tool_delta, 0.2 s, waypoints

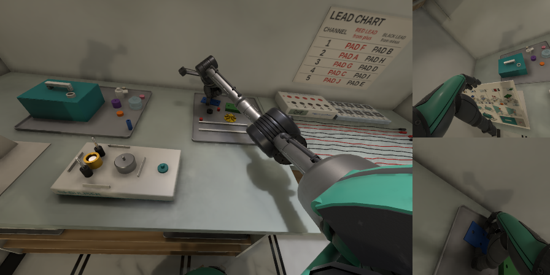R 63 393 660, 14 99 -4, 25 0 97, 30, tips 16 16 108, 16 78 108, 6 44 74, -10 40 66, -22 39 59. L -497 37 197, 0 100 -1, 50 -1 -86, 96, tips 15 12 123, 21 -106 124, 4 -106 125, -13 -107 122, -28 -104 102. Base. Head -31 33. Camera 1217, 8 69 72, 99 -11 0

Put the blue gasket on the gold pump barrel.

R500500501500500500494t501505499i501495499m500500500r500500500l500500500 L500500500 B500500500
